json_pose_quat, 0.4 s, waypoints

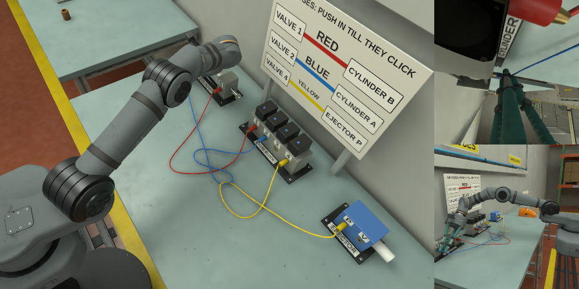R 696 355 52, 1 71 -71, -55 -59 -59, 16. Base. Camera 282 -383 787, 34 45 -83, 82 -56 3
{"arm": {"position": [0.696, 0.355, 0.052], "rotation": [0.368, -0.885, 0.265, 0.107], "gripper": 0.016}, "base": [0.000, 0.000, 0.000]}

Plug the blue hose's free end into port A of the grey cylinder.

{"arm": {"position": [0.708, 0.356, 0.052], "rotation": [0.367, -0.884, 0.270, 0.108], "gripper": 0.009}}
